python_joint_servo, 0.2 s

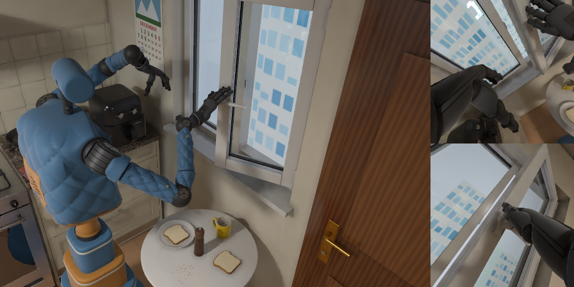R joints 47 40 -30 119 -4 -57 52, 613 -243 1428, 88 3 -47, 47 -2 88, 27, tips 58 103 74, 33 140 100, 6 153 102, -22 144 97. L joints 109 8 -62 94 72 -116 77, 432 -7 1479, 0 0 -100, -100 0 0, 96, tips 17 13 122, 29 -106 123, 6 -107 125, -18 -107 121. Torso joints 565. Camera -415 -1329 2221, 57 61 -55, 75 -66 5
right.servo_j([0.828, 0.691, -0.529, 2.081, -0.071, -0.993, 0.909])
right.gripper.move(0.027)
right.move_thumb(0.058, 0.103, 0.074)
right.move_index(0.033, 0.140, 0.100)
right.move_middle(0.006, 0.153, 0.102)
right.move_ring(-0.022, 0.144, 0.097)
left.servo_j([1.906, 0.143, -1.077, 1.644, 1.252, -2.018, 1.348])
left.gripper.move(0.096)
left.move_thumb(0.017, 0.013, 0.122)
left.move_index(0.029, -0.106, 0.123)
left.move_middle(0.006, -0.107, 0.125)
left.move_ring(-0.018, -0.107, 0.121)
torso.move(0.565)

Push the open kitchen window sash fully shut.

right.servo_j([0.854, 0.649, -0.549, 2.013, -0.093, -0.963, 0.903])
right.move_index(0.033, 0.141, 0.099)
right.move_middle(0.006, 0.153, 0.101)
left.servo_j([1.904, 0.144, -1.078, 1.644, 1.251, -2.016, 1.347])
